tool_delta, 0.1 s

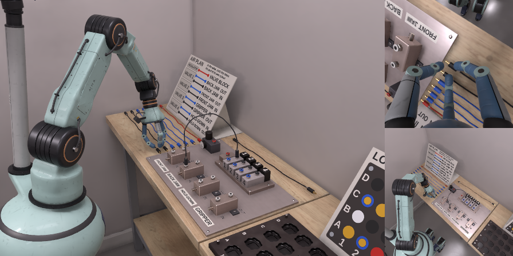R -151 725 1345, 17 93 -34, -41 38 83, 24, tips 0 -20 147, 17 10 147, -17 10 147. Camera 755, -1 44 90, 100 2 0

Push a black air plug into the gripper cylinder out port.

R500501503499500500501t500500500i500500500m500500500
